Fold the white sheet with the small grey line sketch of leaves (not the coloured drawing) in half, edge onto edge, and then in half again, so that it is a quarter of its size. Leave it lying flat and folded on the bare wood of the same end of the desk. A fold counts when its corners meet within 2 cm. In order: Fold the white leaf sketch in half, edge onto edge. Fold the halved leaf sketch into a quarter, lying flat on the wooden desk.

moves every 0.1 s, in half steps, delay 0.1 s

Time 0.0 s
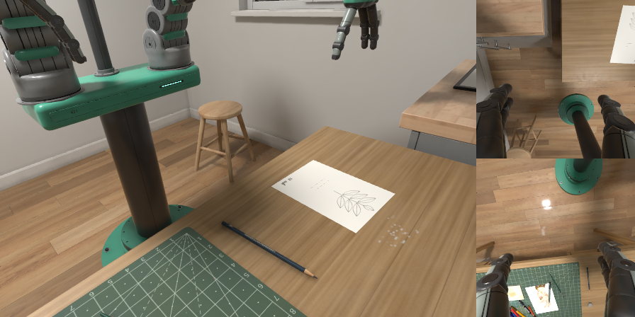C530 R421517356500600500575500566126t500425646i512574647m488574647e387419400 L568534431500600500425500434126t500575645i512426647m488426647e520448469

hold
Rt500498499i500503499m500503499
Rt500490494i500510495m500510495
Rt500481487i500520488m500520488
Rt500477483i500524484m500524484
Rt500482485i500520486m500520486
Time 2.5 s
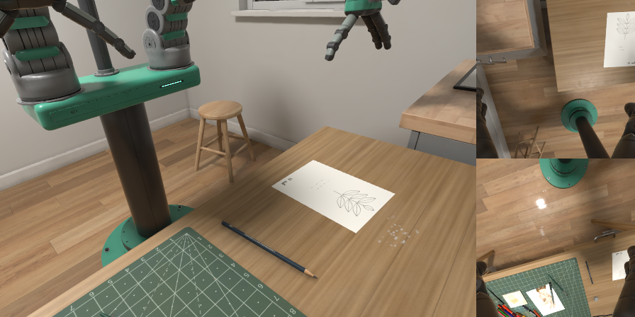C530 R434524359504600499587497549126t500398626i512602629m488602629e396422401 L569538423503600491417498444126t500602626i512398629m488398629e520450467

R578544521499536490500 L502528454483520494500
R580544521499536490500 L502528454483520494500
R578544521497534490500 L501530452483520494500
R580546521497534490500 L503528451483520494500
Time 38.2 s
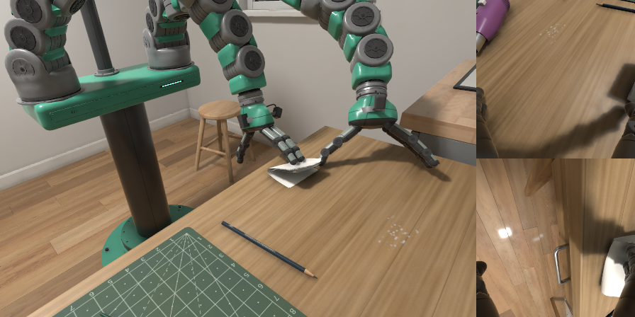C530 R512592397517592464561462431126t500398625i512601629m488601629e462478427 L563582371491577436404509525126t500602626i512398629m488398629e530496453

R497486510513502513500 L481504488
R499486506511502511500 L489510491
R499492506509502509500 L496518496
R502500504509502507500 L500516500
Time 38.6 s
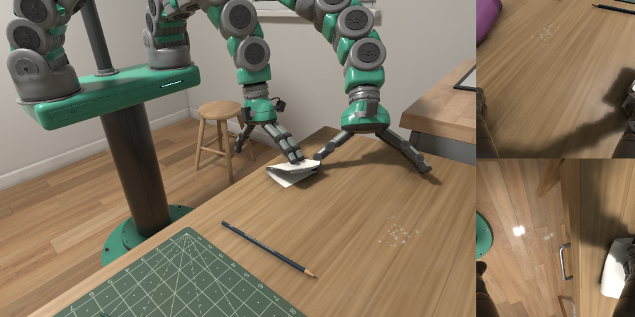C530 R511589399509596474563474427126t500398625i512601629m488601629e461477425 L559583369490577436404509525126t500602625i512398629m488398629e527496451

R502512502507500507500
R504522500
R502526498
R498520500i500501500
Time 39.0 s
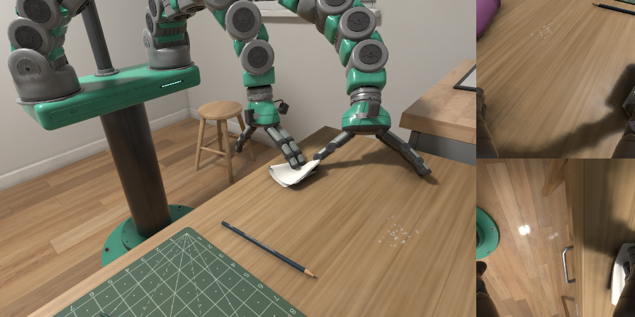C530 R512591400506597477563478426126t500398625i512602628m488601629e463480425 L560584369489577437403506525126t500602625i512398629m488398629e528497450

R496514500m500501499
R492510501505498506500i500498501m500501499
R490508503i500497502
R486508505505496506500i500496503 Lt500499501
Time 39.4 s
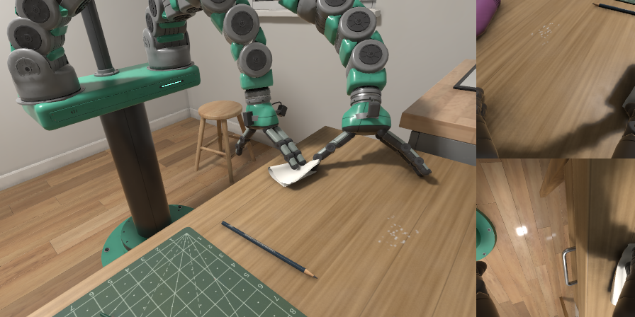C530 R512592400508597475563476426126t500398625i512605626m488603628e462480425 L560584369489577437403506525126t500602625i512398629m488398629e528498450

R485508509505494506500i500496503
R487508507i500495504
Ri500494504m500499501
Ri500494505
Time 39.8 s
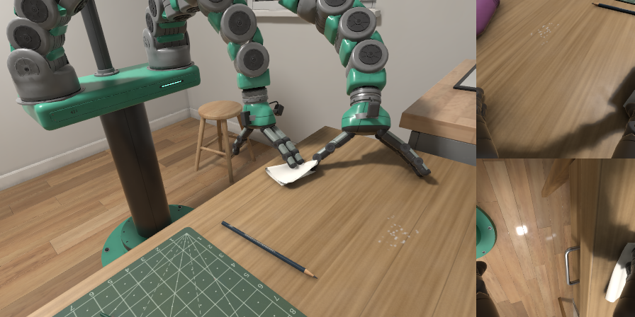C530 R510592401508597476565477428126t500398625i512605626m488603628e461479424 L559584369488577437403506525126t500603625i512398629m488398629e528498450

Ri500493505 Lt500498501
R494506503i500492505
R496496500502502502500i500491506m500498502
R498486500500502496500m500498502 Lt500498501
R496480500497502490500i500494504
R494476499495504484500i500498501m500499500
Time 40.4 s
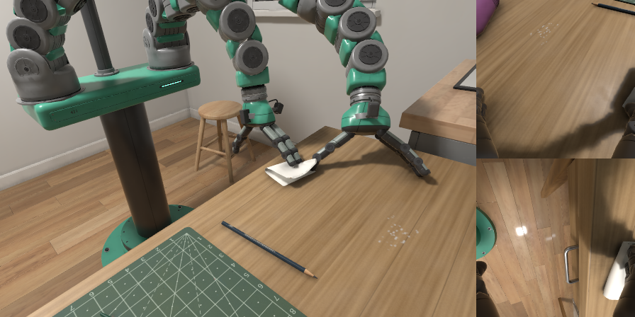C530 R510591401510596475564475428126t500398625i512599631m488602629e460477424 L559584369488577437403506525126t500602625i512398629m488398629e528497450

R481480486496504480500i500502499m500500499
R471484473496504480500i500505497m500501499
R476494480499502488500i500505497
R489500493i500503498 Lt500499501
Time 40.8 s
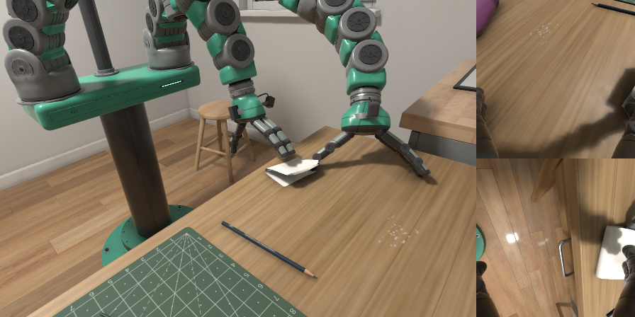C530 R507586398522593470558463428126t500398625i512599631m488601630e454471420 L559584370488577437403506525126t500602625i512398629m488398629e528498450

hold
hold
hold
hold
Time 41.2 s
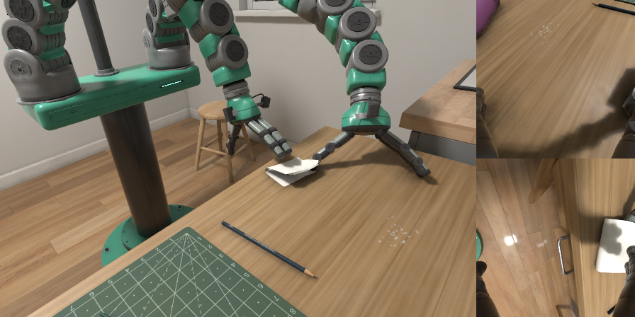C530 R506586397523593470558462428126t500398625i512602629m488603628e452471419 L559584369488577437403506525126t500602625i512398629m488398629e528497450

R511506511504508504500
R524514522511516507500
R527518528513520507500
R521518526511518507500
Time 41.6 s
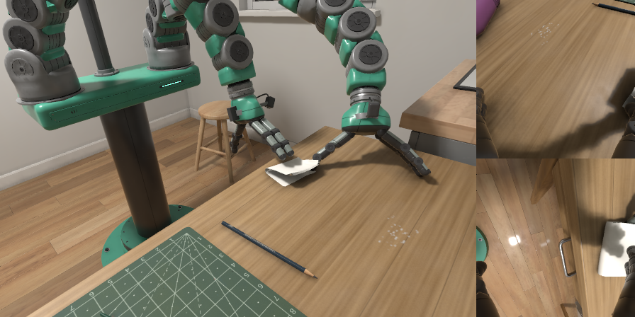C530 R508588399519594473554467423126t500398625i512602629m488603628e454473420 L559584370488577437403506525126t500602625i512398629m488398629e528497450

R510518523505510506500 Lt500498502
R498514518500504502500
R490510517
R489506513
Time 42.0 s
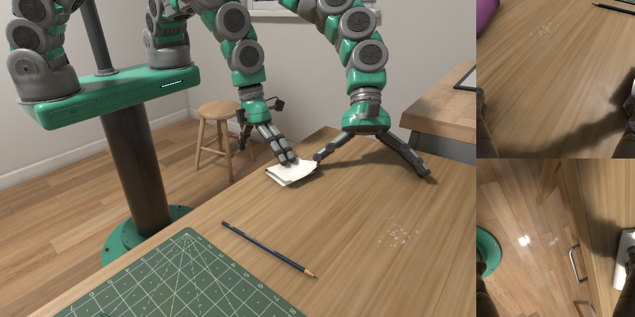C530 R510591404514596476549473417126t500398625i512603628m488603628e458477423 L559584369488577437403506525126t500603625i512398629m488398629e528498450

R492504505
R496504500m500498502
Lt500497502
Rm500498502
